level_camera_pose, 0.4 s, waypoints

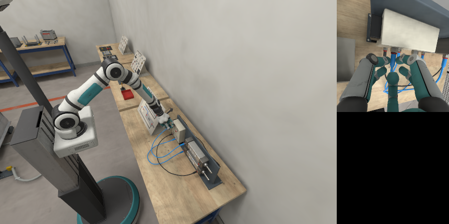R 8 917 869, 43 90 -11, -31 3 -95, 28, tips 0 -22 147, 22 -6 146, 14 18 143, 12 -17 93, -21 -8 142. Base. Camera 1090, 0 65 76, 100 -1 0
R502729467543590489469503405028t500500500i500500500m500500500r500500500l500500500 B500500500

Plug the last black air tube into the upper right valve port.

R499715469544589506489512401027t500500501m498499502l503501502
